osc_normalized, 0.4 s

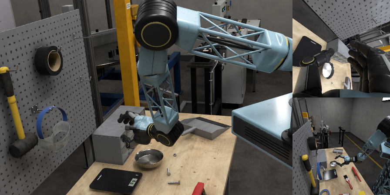R 647 411 1221, 92 27 -28, 38 -41 83, 43, tips 0 -34 175, 30 33 178, 0 33 178, -30 33 178. Camera -595 848 1883, 85 -37 -37, -43 -90 -8

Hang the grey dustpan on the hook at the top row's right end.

[0.177, -0.298, -0.059, 0.214, 0.298, -0.276, 0.42, 0.000, -0.019, 0.006, 0.000, 0.000, 0.000, 0.000, 0.000, 0.000, 0.000, 0.000, 0.000]
